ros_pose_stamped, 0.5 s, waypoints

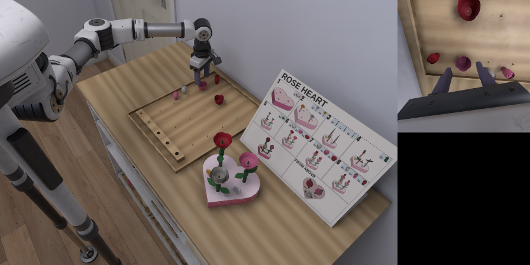R 833 -124 68, 0 0 -100, -100 3 0, 57. Base. Camera 3 -637 858, 55 35 -76, 54 -84 0
pose: {position: {x: 0.8330, y: -0.1243, z: 0.0677}, orientation: {x: -0.696, y: 0.718, z: -0.002, w: 0.000}}
gripper: {position: 0.0566}
base: {forward: 0.0000, left: 0.0000, turn_left: 0.000}

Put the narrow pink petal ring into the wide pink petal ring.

pose: {position: {x: 0.8340, y: -0.1265, z: 0.0418}, orientation: {x: -0.696, y: 0.718, z: -0.002, w: 0.000}}
gripper: {position: 0.0166}
base: {forward: -0.0003, left: -0.0002, turn_left: 0.000}
